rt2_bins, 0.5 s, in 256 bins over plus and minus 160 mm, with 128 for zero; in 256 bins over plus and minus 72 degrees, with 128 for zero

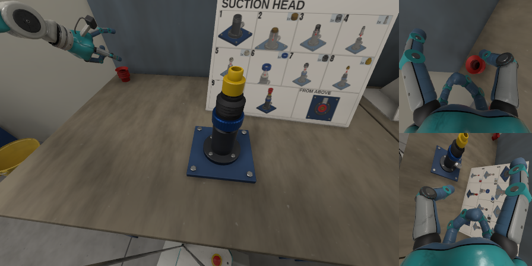R 398 -181 284, 18 69 -71, 97 -25 0, 56, tips 0 -35 123, 87 0 115, 0 34 123, 17 0 79. L 597 486 103, 78 -18 -60, -23 -97 1, 66, tips 0 40 124, 82 0 117, 0 -39 123, 17 0 85. Base. Head 16 48. Camera 152 22 302, 64 18 -74, 27 -96 0

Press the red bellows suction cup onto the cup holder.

0 128 128 128 128 128 128 143 128 128 128 128 128 128 128 128 128 128 128 128 142 126 84 128 128 128 121 128 128 128 130 128 127 128 128 128 128 128 124 128 128 128 128 128
